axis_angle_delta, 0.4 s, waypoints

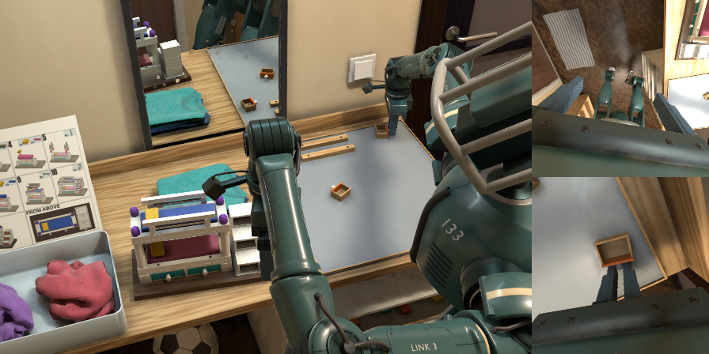R 125 -783 28, 0 0 -100, 8 -100 0, 10. L 406 95 435, 0 0 -100, 0 -100 0, 110. Base. Camera 337 821 1205, 8 -75 -65, -100 -9 -1

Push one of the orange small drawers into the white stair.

right position: 0.0 0.0 3.4; rotation: 0.72 -0.26 -0.64 0.1; gripper: 0.0
left position: 0.0 0.0 0.0
base: 0.0 0.0 0.0
